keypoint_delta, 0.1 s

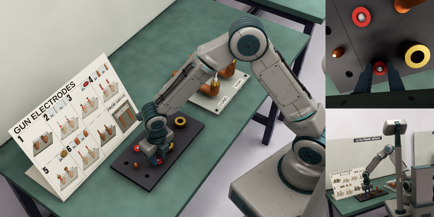R -49 1120 767, 1 100 0, 75 -1 66, 25. Camera 1979, -2 75 66, 100 3 0

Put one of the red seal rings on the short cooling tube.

R501487501518500516480501482
